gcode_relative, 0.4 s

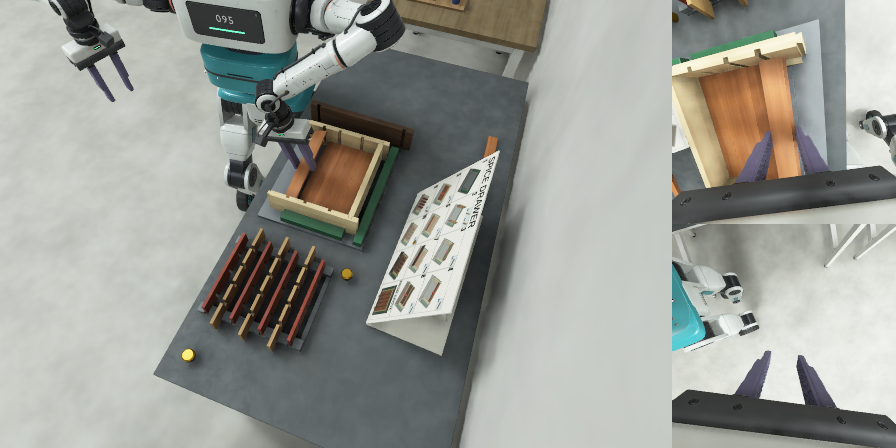R 328 -272 199, 0 0 -100, 87 -50 0, 47. L 352 254 60, -4 27 -96, -12 -96 -26, 41. Base. Camera 1073 516 1021, -49 -11 -86, -23 97 0

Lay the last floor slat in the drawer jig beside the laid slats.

T2 G91 G1 X-1.6 Y0.4 Z-9.0 A-0.6 B-3.1 C-0.8 S31.4
